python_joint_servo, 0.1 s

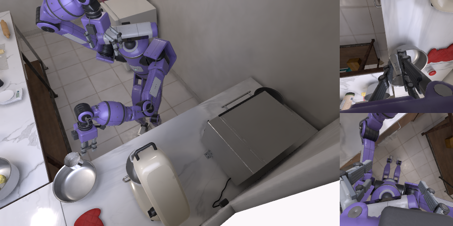R joints 166 58 -75 91 -36 114 -95, 343 -12 1433, -1 0 -100, 0 -100 0, 128. L joints 99 23 -24 72 43 -107 9, 738 -43 1095, 33 -14 -93, 58 81 8, 18. Torso joints 431. Camera 1006 457 1969, -56 -12 -82, -22 98 1
right.servo_j([2.906, 1.011, -1.310, 1.594, -0.628, 1.993, -1.659])
right.gripper.move(0.128)
left.servo_j([1.729, 0.399, -0.416, 1.259, 0.756, -1.874, 0.152])
left.gripper.move(0.018)
torso.move(0.431)

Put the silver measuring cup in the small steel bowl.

right.servo_j([2.952, 1.012, -1.314, 1.588, -0.619, 2.002, -1.650])
left.servo_j([1.765, 0.403, -0.393, 1.284, 0.744, -1.909, 0.156])
left.gripper.move(0.000)
torso.move(0.406)
